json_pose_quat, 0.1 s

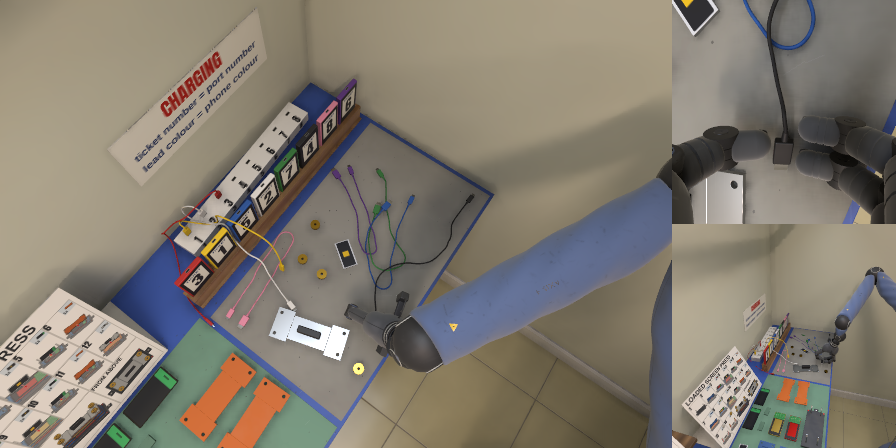R 305 -746 837, 11 -35 -93, -82 50 -29, 20, tips 0 -22 158, 15 20 160, -15 21 160. Base. Camera 427 -610 1880, -8 -35 -94, -98 19 1
{"arm": {"position": [0.305, -0.746, 0.837], "rotation": [0.034, 0.466, -0.865, 0.183], "gripper": 0.020, "thumb": [0.000, -0.022, 0.158], "index": [0.015, 0.020, 0.160], "middle": [-0.015, 0.021, 0.160]}, "base": [0.000, 0.000, 0.000]}

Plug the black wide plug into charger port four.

{"arm": {"gripper": 0.009, "thumb": [0.000, -0.016, 0.158], "index": [0.015, 0.015, 0.160], "middle": [-0.015, 0.016, 0.160]}}
